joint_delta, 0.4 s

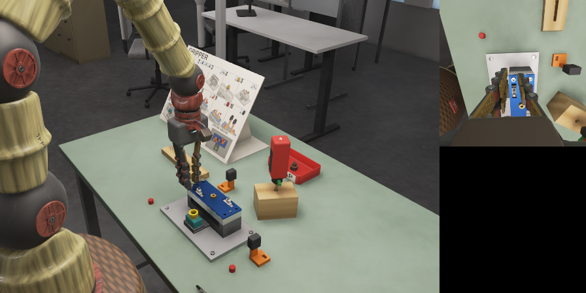R joints -17 4 38 103 0 35 -65, 477 139 103, -1 0 -100, 99 -13 -1, 20. Torso joints 255. Camera -100 -562 735, 60 61 -51, 71 -70 0

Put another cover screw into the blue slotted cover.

R478497467474503558521510
